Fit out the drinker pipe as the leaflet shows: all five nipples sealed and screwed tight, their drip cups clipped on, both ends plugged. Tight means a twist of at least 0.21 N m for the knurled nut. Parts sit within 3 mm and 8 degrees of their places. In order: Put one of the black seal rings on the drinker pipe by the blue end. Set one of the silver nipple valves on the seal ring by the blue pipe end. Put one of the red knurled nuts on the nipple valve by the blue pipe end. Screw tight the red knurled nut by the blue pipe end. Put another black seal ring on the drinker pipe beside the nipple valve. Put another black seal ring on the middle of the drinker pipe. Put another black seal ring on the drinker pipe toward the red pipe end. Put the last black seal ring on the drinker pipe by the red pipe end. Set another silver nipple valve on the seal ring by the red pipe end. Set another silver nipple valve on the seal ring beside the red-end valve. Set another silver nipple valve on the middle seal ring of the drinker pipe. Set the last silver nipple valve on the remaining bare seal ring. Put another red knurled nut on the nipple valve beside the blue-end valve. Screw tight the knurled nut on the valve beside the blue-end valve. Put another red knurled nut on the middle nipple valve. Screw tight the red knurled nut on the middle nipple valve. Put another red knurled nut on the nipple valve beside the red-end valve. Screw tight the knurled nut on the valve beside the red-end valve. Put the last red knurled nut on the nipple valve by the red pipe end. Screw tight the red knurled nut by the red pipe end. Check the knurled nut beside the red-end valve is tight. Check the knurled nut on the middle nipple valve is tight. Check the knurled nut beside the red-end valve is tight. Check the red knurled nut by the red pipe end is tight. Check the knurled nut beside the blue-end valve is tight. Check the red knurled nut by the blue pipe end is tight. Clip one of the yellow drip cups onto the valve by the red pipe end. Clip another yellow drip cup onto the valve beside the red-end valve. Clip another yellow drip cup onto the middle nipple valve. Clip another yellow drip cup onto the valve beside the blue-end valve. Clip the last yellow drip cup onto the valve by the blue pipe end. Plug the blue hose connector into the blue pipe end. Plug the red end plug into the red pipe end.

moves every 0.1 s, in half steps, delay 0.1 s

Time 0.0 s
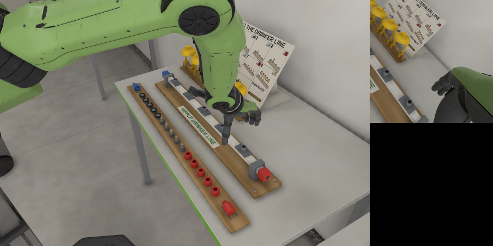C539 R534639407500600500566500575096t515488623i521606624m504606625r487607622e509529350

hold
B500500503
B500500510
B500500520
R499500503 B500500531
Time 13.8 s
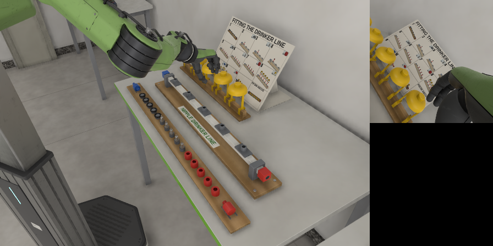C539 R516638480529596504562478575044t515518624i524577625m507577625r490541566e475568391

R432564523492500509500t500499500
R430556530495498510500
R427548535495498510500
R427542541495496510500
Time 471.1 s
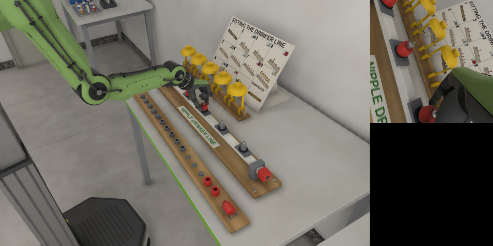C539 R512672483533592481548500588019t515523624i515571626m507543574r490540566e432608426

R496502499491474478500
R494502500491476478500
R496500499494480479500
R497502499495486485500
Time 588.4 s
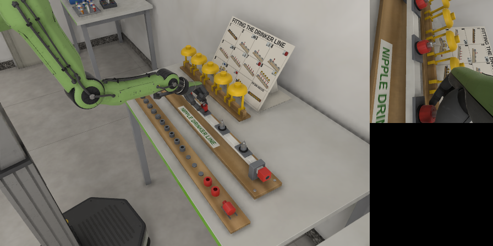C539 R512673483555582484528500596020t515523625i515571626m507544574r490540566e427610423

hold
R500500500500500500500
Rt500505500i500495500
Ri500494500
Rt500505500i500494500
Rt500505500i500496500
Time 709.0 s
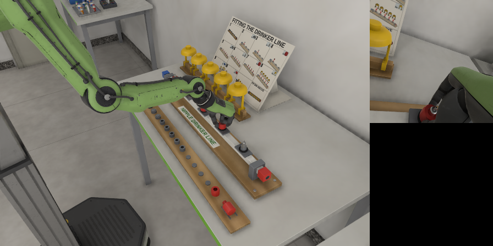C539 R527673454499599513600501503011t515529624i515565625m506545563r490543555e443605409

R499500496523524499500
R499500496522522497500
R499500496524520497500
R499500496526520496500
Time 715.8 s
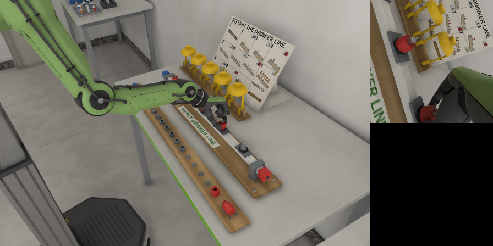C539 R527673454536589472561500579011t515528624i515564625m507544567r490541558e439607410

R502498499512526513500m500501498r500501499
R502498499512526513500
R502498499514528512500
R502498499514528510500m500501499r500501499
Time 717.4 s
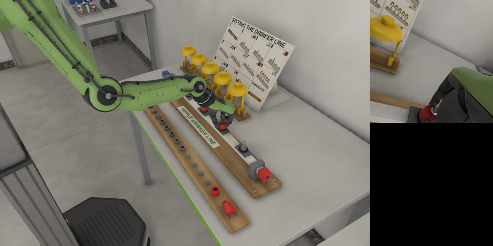C539 R527673454499600505599500514012t514528624i515564625m507545563r490543556e444605410

R499500498521526502500t504518495
R499500496521524500500
R499500496522524497500
R499500496524522497500
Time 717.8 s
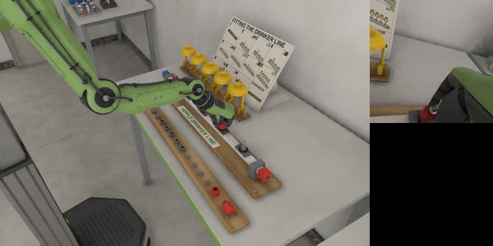C539 R527673454500598519600500496012t514528624i515564625m507545563r490543556e442605408

R497500497524520497500
R497500497524518497500
R499500496524516495500
R499500498522514495500
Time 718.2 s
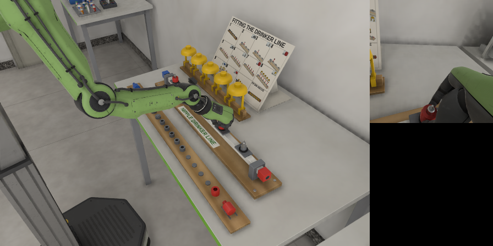C539 R527673454506593535598500482011t515528624i515564625m507545563r490543556e440606404

R499498498516510497500
R500498500
hold
hold
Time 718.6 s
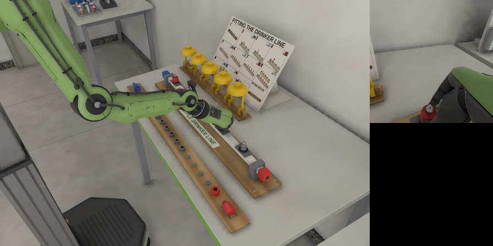C539 R527673454511589545597501475012t515528624i515564625m507545563r490543556e438606402

Rt503514496i502487496
R501498502502500499500t501505499i501495499
Rt500499500i500501500
Rt500498500i500502500
Rt501497500i500503500
Rt501496500i500504500
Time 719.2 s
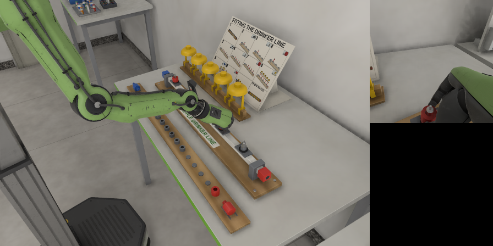C539 R527673454512588545597500475015t514526624i515566625m507545563r490543556e438606402

Ri500504500m500499505r500498504
Rt500499500i500503500m500498507r500497506
R497502499498498501500m500498507r500497507
R498500501488494502500m499500506r500499506
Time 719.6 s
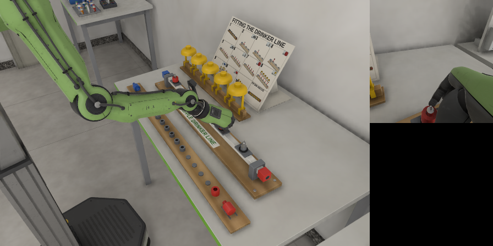C539 R528673454512588545597500475020t515522624i515570625m507544567r490541559e438606402

R499500504478488505500m499500505
R502496508473482506500m500500502r500501502
R502498506472480504500m500500502r500501501
R502498506472478504500
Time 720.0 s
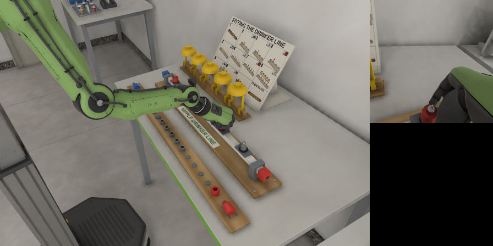C539 R527673454506594534598500482020t515522624i515571625m506543573r490540565e440606405

R501498504473476502500
R502498506475474501500
R499500504475472499500
R500500506477470499500
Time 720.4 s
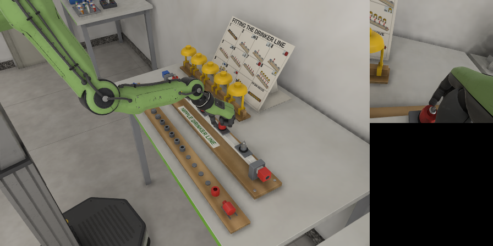C539 R527673454500599517600500499020t515522624i515571625m506543574r490540566e443605408

R499500504479470498500
R499500504479470498500
R499500504480470496500
R499500504482470495500
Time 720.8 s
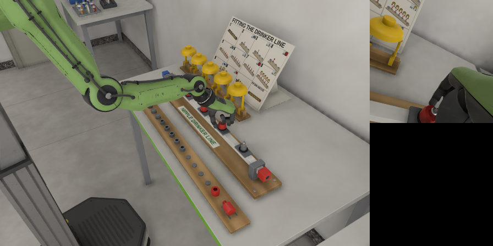C539 R527673454499600500598500520020t515522624i515571625m506543574r490540566e444604411

R497500503481470493500
R497500503481470493500
R497500503482470491500
R497500503482470491500
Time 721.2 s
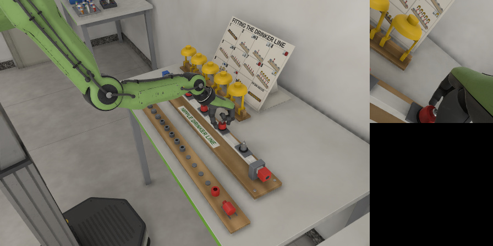C539 R527673454505599487591501541020t515522624i515571625m506543574r490540566e444605412

R495502504482468491500
R495502504484468488500
R495502504486470488500
R496500501485470486500
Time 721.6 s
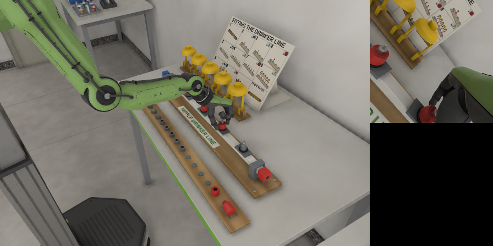C539 R527673454516596477580501560020t515522624i515571625m506543574r490540566e442605412

R496502499485470486500
R496504499485470486500
R496502501486472483500
R496502501486472481500
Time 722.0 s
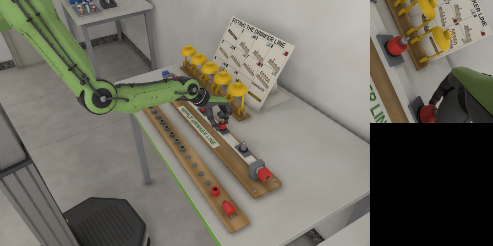C539 R527673454531591472565501576020t515522624i515571625m506543574r490540566e439606410

R494502500488472481500
R496502501488476483500
R496502499491480484500
R498502501495488489500
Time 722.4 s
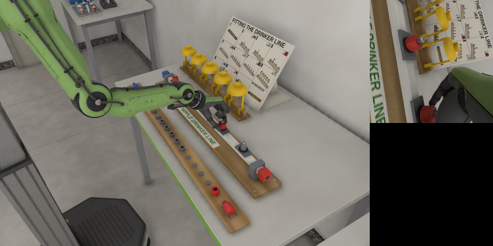C539 R527673454548583472550500587020t515522624i515571625m506543574r490540566e436607408

hold
hold
R500500500500500500500
Rt500505500i500496500
Ri500495500
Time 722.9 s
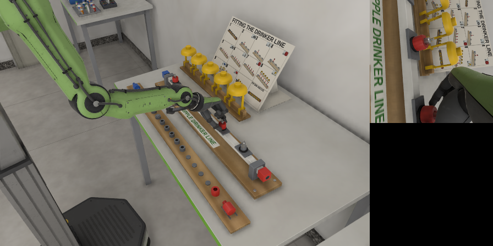C539 R527673454553580473545500589019t515523624i515571625m506543574r490540566e435608408

Rt500505500i500495500
Rt501500500i500495500
Rt500504499i500496499
Rt501511497i501489497m500500498r500500498
Rt501518495i502483495m500500497r500500497
Rt502519494i503482494m500500497r500500497
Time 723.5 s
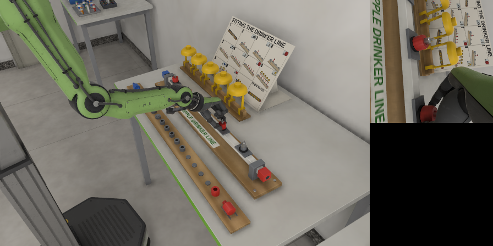C539 R527673454553580473545500589012t515527624i515566625m506543573r490541565e435608408

R498498501501502502500t502519495i503482494m500500497r500500497
R501498502502508506500i503482494m500500497r500500497
R501498502505514511500m500500497r500500497
R503496501509520514500m500500497r500501497
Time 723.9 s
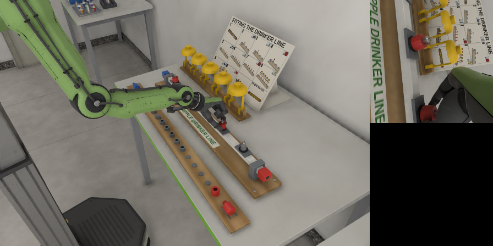C539 R527673454550582472548501588011t515528624i515565625m506543569r490541561e436608408

R503496501512524517500t502517495i503484495m500500497r500501497
R503496501512526517500t503519494i503482494m500500497
R502496499511526515500t503513497i502488497m500500497r500501498
R502496499513526515500t503515496i501486496
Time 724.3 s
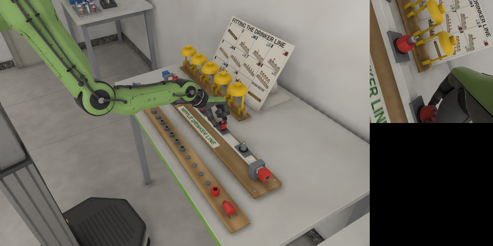C539 R527673454535589472562500579011t514528624i516565625m506543565r490542557e438607410

R502496499513526515500t503517495i502484495m500501498r500501499
R502496499512526513500
R502496499512526513500t504519494i503482494m500501499
R502496499514528510500
